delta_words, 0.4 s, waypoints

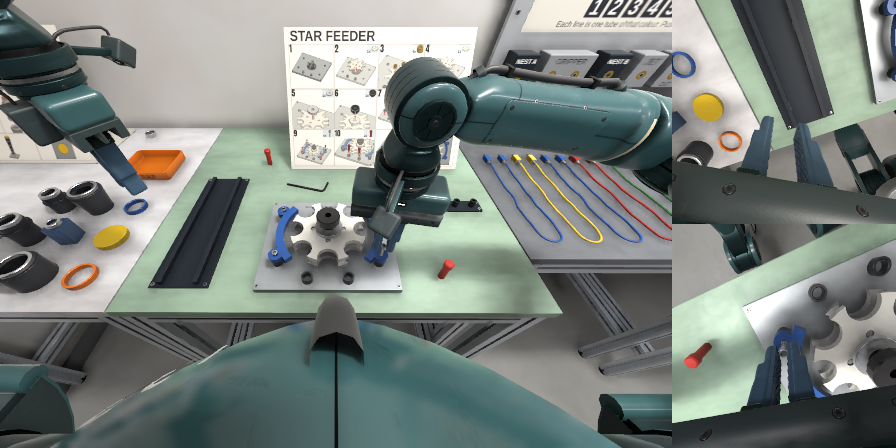R 76 298 225, -1 100 1, -98 -1 17, 9. L -290 210 265, 1 100 -1, 82 -1 -57, 22. Base. Head 0 49. Camera 370, 0 75 66, 100 0 0

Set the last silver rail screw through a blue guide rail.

R down 10 close 9 L right 0 E499500
